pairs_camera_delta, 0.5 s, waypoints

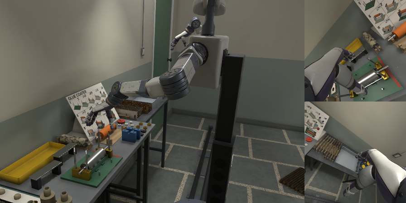R 203 -394 1881, -4 95 30, -91 -15 38, 96, tips 15 -12 123, 21 106 124, 4 106 125, -13 107 122, -28 104 102. L -253 117 1238, -9 96 25, 94 17 -30, 96, tips 15 13 123, 21 -106 124, 4 -106 126, -12 -107 122, -28 -105 102. Base. Camera 701, 4 -95 -30

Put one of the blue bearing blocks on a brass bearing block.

R: position x=-1 y=+0 z=+0 | L: position x=+81 y=-51 z=+170 rotation rx=-3.4 ry=-0.8 rz=-0.2 grip=-1 thumb thumb_x=+0 thumb_y=+0 thumb_z=+1 index index_x=+0 index_y=+0 index_z=+0 middle middle_x=+0 middle_y=+0 middle_z=+0 ring ring_x=+0 ring_y=+0 ring_z=+0 little little_x=+0 little_y=+0 little_z=+0 | base forward=+0 left=+0 turn_left=+0.0
